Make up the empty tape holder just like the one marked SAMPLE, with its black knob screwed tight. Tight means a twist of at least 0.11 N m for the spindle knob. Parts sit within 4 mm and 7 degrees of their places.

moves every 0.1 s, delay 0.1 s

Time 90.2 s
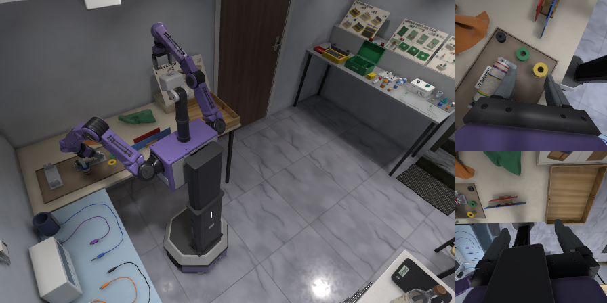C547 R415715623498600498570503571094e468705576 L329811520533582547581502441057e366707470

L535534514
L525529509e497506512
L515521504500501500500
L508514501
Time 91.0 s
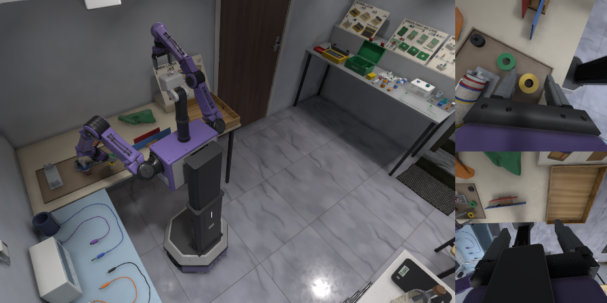C547 R415715623498600498570503571094e468705576 L339823523535582546579501439057e364710474

hold
L500506500
L500512500
L500520500
L500524500
L500524500
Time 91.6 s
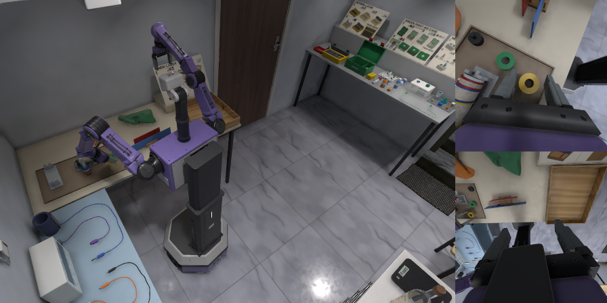C547 R415714623498600498570503571094e468705576 L339826524535582546579501439057e362713475

L500523500
L500518500
L500513500
hold
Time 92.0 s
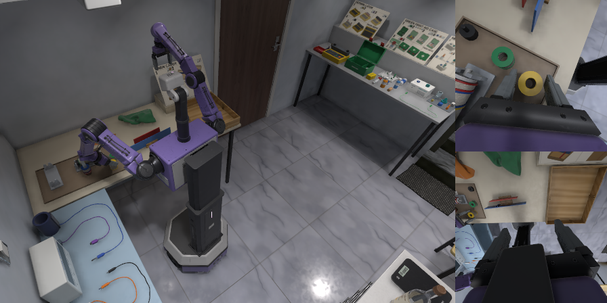C547 R415715623498600498570503571094e468705576 L339833524535582546579501439057e359717475

hold
L500501499
hold
L500500499500500500479
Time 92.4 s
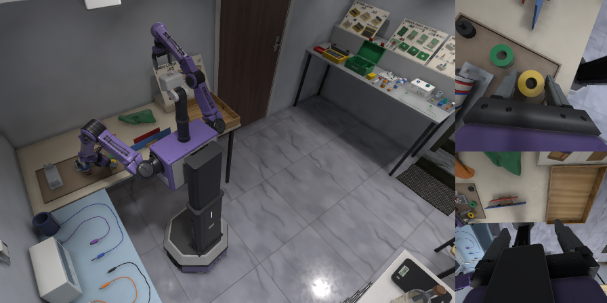C547 R415715623498600498570503571094e468705576 L339834523535582546579501439057e358717475

L500500500
hold
hold
L500496500
L500490500
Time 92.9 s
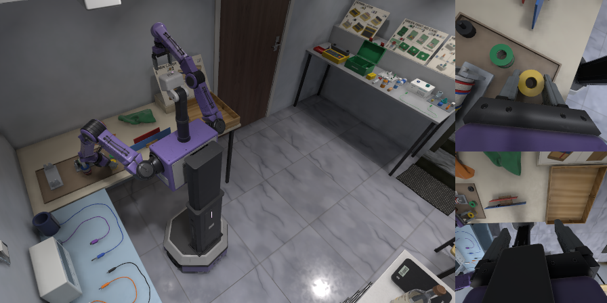C547 R415715623498600498570503571094e468705576 L339834523535582546579501439046e358717475

L496478499
L491463497
L485450495
L479440492e522474489
